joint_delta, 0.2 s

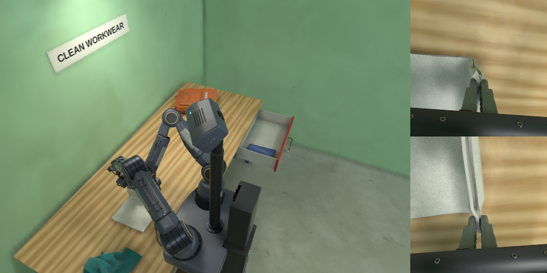R joints -4 50 29 117 -62 53 81, 360 -57 908, 0 -10 -99, 0 -99 10, 7. L joints -35 66 -18 72 5 50 24, 533 -57 907, 0 -10 -99, 0 -99 10, 4. Torso joints 581. Base. Camera -269 627 2184, 31 -67 -68, -91 -41 -1

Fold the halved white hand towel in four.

R430537497449523557527501 L549455523553510464445496 B500500500
